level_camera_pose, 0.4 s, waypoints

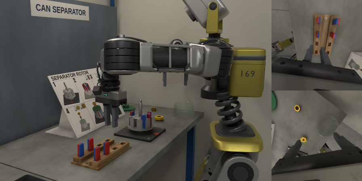R 215 247 1485, 0 100 0, 97 0 25, 110. L -88 299 946, 0 100 0, -79 0 62, 24. Base. Camera 1248, 0 19 98, 100 0 0
R554562621500600500597500525110 L478575487500600500421500562024 B500500500

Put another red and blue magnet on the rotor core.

L473582479500600499413500548024
